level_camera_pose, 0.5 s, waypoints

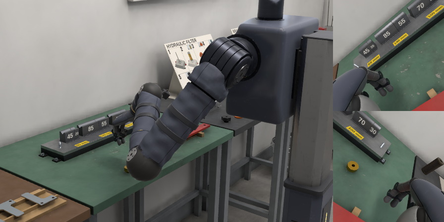R 128 616 1880, 0 100 1, -80 -1 60, 52, tips 15 13 125, 24 80 126, 6 80 126, -10 40 66, -21 40 59. L -119 616 1551, 0 100 1, 80 1 -60, 52, tips 15 -13 124, 24 -80 125, 6 -81 125, -10 -40 66, -21 -39 59. Base. Camera 689, 0 31 95, 100 -1 0
R532654720500600501420499560052t500500500i500500500m500500500r500500500l500500500 L470654638500600501580501440052t500500500i500500500m500500500r500500500l500500500 B500500500

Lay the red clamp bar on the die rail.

R541656720500600500420500560052i500501500m500501500r500501499 L477655634500600500580500440052
